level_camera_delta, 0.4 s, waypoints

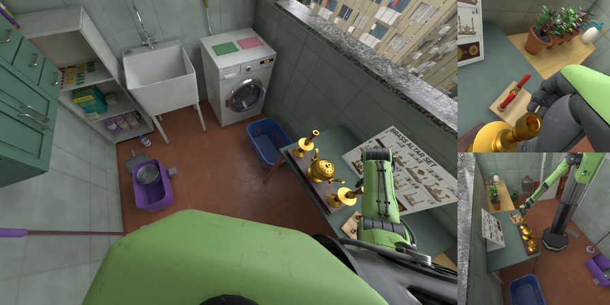R 604 678 175, -1 100 -1, 70 0 -71, 39, tips 15 20 124, 24 74 125, 6 73 125, -10 40 65. Base. Camera 978, 0 88 48, 100 0 0

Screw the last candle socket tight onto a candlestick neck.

R500500503478404507491t500505500i500495500m500496500r500500502 B500500500
